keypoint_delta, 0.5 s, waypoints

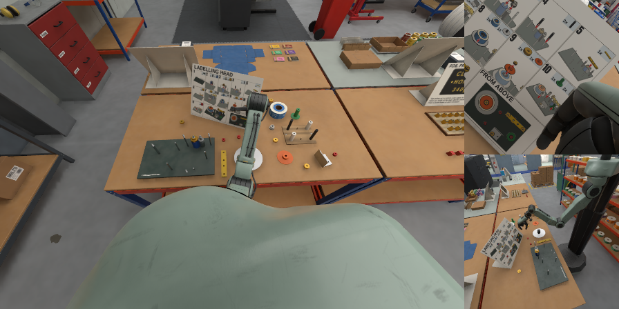R 100 640 593, 0 100 -1, 19 1 98, 18, tips 19 30 149, 20 82 150, 8 52 89, -13 48 80. Base. Head -26 59. Camera 763, 0 86 51, 100 0 0

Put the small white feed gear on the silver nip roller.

R642561542498501497500500505t500500500i500499500m500500500r499500499 B500500500
